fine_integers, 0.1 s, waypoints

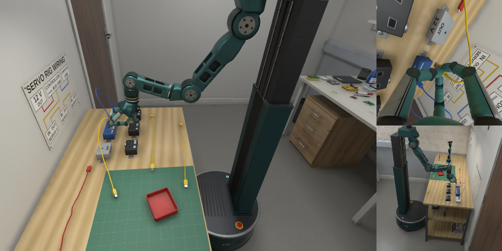R 628 36 118, 67 15 -73, 73 7 68, 3, tips 0 1 144, 12 7 151, -13 7 151. Base. Camera 324 857 701, -6 -82 -57, -100 3 6
62771,3575,11798,17038,19350,8301,337,0,55,14391,1249,721,15075,-1298,749,15072,0,0,0

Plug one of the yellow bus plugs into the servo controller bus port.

66585,-2280,11091,17444,19137,8223,2099,0,11,14476,-2752,-879,11478,2800,-849,11284,-2,0,3
